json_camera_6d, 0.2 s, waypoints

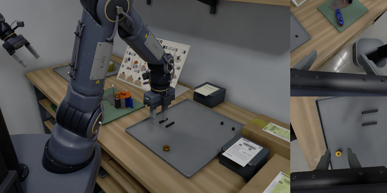R 51 84 881, 0 88 48, 79 -29 54, 40. L -548 -176 1130, 57 74 35, -7 47 -88, 110. Base. Camera 607, 0 -88 -47
{"right": {"position": [0.051, 0.084, 0.881], "rotation": [-0.617, -0.376, 0.691, 0.787, -0.292, 0.544], "gripper": 0.040}, "left": {"position": [-0.548, -0.176, 1.130], "rotation": [0.817, -0.478, -0.321, -0.069, 0.473, -0.878], "gripper": 0.110}, "base": [0.000, 0.000, 0.000]}

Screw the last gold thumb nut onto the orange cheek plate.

{"right": {"position": [0.070, 0.107, 0.866], "rotation": [-0.770, -0.303, 0.562, 0.638, -0.366, 0.677], "gripper": 0.040}, "left": {"position": [-0.548, -0.176, 1.130], "rotation": [0.818, -0.478, -0.321, -0.068, 0.473, -0.878], "gripper": 0.110}, "base": [0.000, 0.000, 0.000]}
